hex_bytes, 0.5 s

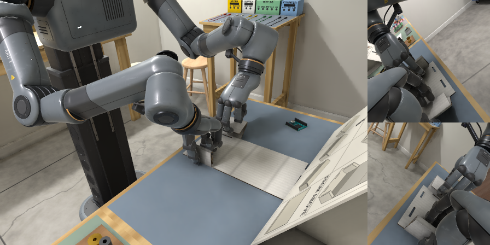R 8 400 507, 0 100 1, 65 -1 76, 19, tips 17 27 123, 25 62 124, 6 64 124, -13 40 64. L 97 385 611, 1 100 1, 65 -1 76, 31, tips 17 -23 124, 26 -70 125, 6 -70 124, -13 -41 61. Base. Camera 418, -4 52 85, 100 8 0

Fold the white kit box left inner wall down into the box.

7FE804800800800800D3D7FE8198068008008008007EC7FD8018017FC7FE8F07F8BDA8007E6A267FF8138018037E48018007FC806800800800800800800
